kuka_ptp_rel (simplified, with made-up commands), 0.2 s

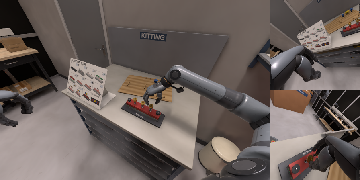R joints 23 77 -15 119 104 -70 -34, 498 -244 988, 0 0 -100, 31 95 0, 35, tips 17 21 124, 26 73 125, 6 72 125, -13 40 66. L joints 75 126 -60 142 105 -51 25, 451 300 1128, 0 0 -100, -96 29 0, 32, tips 17 -22 124, 26 -71 124, 6 -71 124, -13 -40 67. Torso joints 645. Base. Head -17 38. Camera 133 -25 1412, 75 -23 -62, -29 -96 0

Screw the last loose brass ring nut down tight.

R: PTP_REL {A1 0.06, A2 -0.11, A3 -0.04, A4 -0.10, A5 0.06, A6 -0.06, A7 -0.22}
R: GRIP(34.8)
L: GRIP(32.1)
